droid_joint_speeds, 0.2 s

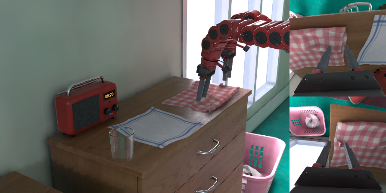R joints 46 9 31 24 65 -39 3, 283 -584 917, 3 -3 -100, 69 72 0, 44. L joints -31 25 -16 3 -12 -26 19, 483 -347 919, 14 -13 -98, 69 72 0, 44. Torso joints 775. Camera 961 1156 1504, -14 -93 -35, -99 16 -3

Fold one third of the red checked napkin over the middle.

[0.50, 0.01, -0.07, 0.17, 0.17, 0.01, 0.20, 0.45, 0.12, 0.10, -0.06, -0.05, 0.13, -0.03, 0.03, 0.45, -0.002]
